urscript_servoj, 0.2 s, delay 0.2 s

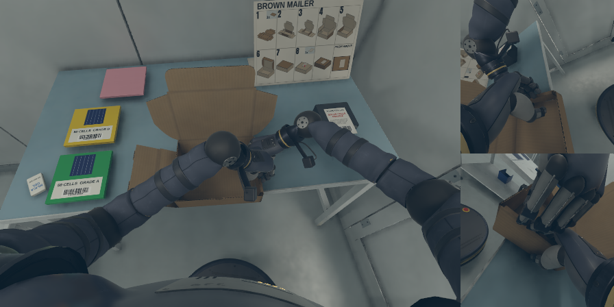R joints 47 26 -70 73 96 -61 -75, 476 -35 818, -4 10 -99, -24 97 11, 5, tips 15 40 124, 21 61 126, 4 60 124, -12 59 121, -27 64 109. L joints 21 15 -49 112 29 -81 -3, 397 -31 887, -2 7 -100, -50 87 7, 29, tips 15 -23 125, 21 -70 125, 4 -65 122, -13 -70 121, -27 -72 109. Torso joints 778. Base. Head 7 58. Camera 116 9 1475, 52 6 -85, 12 -99 0
servoj([0.8191, 0.4506, -1.2227, 1.2812, 1.6806, -1.0645, -1.3028]) # right
rq_move(241) # right
set_thumb([0.015, 0.040, 0.124]) # right
set_index([0.021, 0.061, 0.126]) # right
set_middle([0.004, 0.060, 0.124]) # right
set_ring([-0.012, 0.059, 0.121]) # right
set_little([-0.027, 0.064, 0.109]) # right
servoj([0.3711, 0.2557, -0.8611, 1.9607, 0.4978, -1.4066, -0.0503]) # left
rq_move(179) # left
set_thumb([0.015, -0.023, 0.125]) # left
set_index([0.021, -0.070, 0.125]) # left
set_middle([0.004, -0.065, 0.122]) # left
set_ring([-0.013, -0.070, 0.121]) # left
set_little([-0.027, -0.072, 0.109]) # left
set_torso([0.778])
set_base([0.000, 0.000, 0.0000])
set_head([0.1188, 1.0185])

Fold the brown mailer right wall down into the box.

servoj([0.8186, 0.4567, -1.2232, 1.2972, 1.6763, -1.0587, -1.2954]) # right
rq_move(255) # right
set_thumb([0.015, 0.049, 0.121]) # right
set_index([0.021, 0.056, 0.124]) # right
set_middle([0.004, 0.056, 0.122]) # right
set_ring([-0.012, 0.057, 0.120]) # right
set_little([-0.027, 0.065, 0.109]) # right
servoj([0.4119, 0.2573, -0.8313, 2.0259, 0.5550, -1.5222, -0.0192]) # left
rq_move(150) # left
set_index([0.021, -0.070, 0.126]) # left
set_middle([0.004, -0.086, 0.131]) # left
set_ring([-0.012, -0.071, 0.122]) # left
set_little([-0.029, -0.073, 0.109]) # left
set_base([0.000, 0.000, -0.0007])
